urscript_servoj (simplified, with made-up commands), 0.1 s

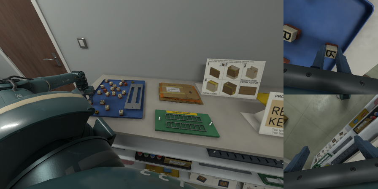R joints -4 109 27 126 -61 96 -137, 306 -329 1148, 0 0 -100, 0 100 0, 110. L joints 101 107 -117 72 -88 74 -160, 202 714 894, 0 0 -100, -82 58 0, 24. Torso joints 433. Base. Head 44 38. Camera 91 60 1373, 57 55 -61, 70 -72 0
right: servoj([-0.0742, 1.9078, 0.4719, 2.2004, -1.0682, 1.6689, -2.3917])
right: rq_move(0)
left: servoj([1.7675, 1.8737, -2.0335, 1.2500, -1.5422, 1.2906, -2.7999])
left: rq_move(200)
set_torso([0.433])
set_base([0.000, 0.000, 0.0000])
set_head([0.7688, 0.6618])

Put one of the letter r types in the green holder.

left: servoj([1.7645, 1.8776, -2.0163, 1.2568, -1.5484, 1.3038, -2.7966])
left: rq_move(230)
set_base([0.000, 0.000, 0.0003])
set_head([0.7662, 0.6619])
